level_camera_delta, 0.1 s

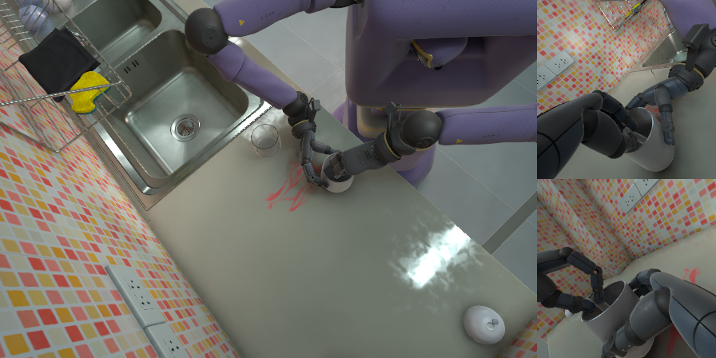R 59 786 287, 80 25 -55, -57 0 -82, 74, tips 17 -5 106, 26 85 107, 7 85 107. L 87 741 277, -17 98 2, 94 16 30, 1, tips 17 -31 105, 26 -47 106, 7 -47 106. Camera 846, -12 94 32, 99 13 0

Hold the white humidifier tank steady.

R499503500501500500485t498515502i500490501m501495500 L491502501499500490499t500491497i500507497m500504499
